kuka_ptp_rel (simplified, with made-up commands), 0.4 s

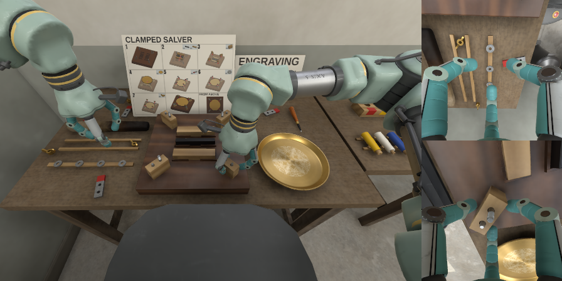R joints 98 27 -94 122 -112 97 -71, 380 -57 871, -4 9 -100, 72 -69 -9, 48, tips 0 -33 147, 27 16 147, -27 17 146. L joints 114 57 -99 117 -112 115 -126, 416 283 954, 0 0 -100, -85 -53 0, 49, tips 0 33 147, 28 -16 146, -28 -16 146. Torso joints 255. Base. Head 0 49. Camera 104 1 1288, 66 0 -75, 0 -100 0

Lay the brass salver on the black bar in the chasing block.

R: PTP_REL {A1 3.52, A2 0.34, A3 2.24, A4 -0.50, A5 3.75, A6 2.34, A7 -1.75}
R: GRIP(49.0)
L: PTP_REL {A1 -2.60, A2 -5.29, A3 3.07, A4 0.05, A5 1.68, A6 -0.68, A7 11.40}
L: GRIP(48.3)
